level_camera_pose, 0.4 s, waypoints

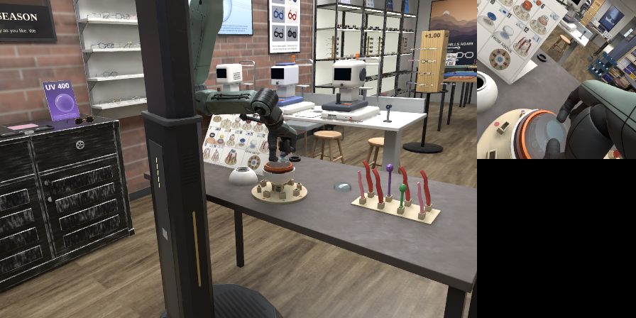R 138 382 1228, 0 100 0, 61 0 79, 18, tips 23 30 129, 24 81 131, 8 54 76, -14 51 68. Base. Camera 1314, -1 29 96, 100 4 0
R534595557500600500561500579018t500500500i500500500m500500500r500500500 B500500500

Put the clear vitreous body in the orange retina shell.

R534597557500600500561500579003t502513495i502487495r500499500
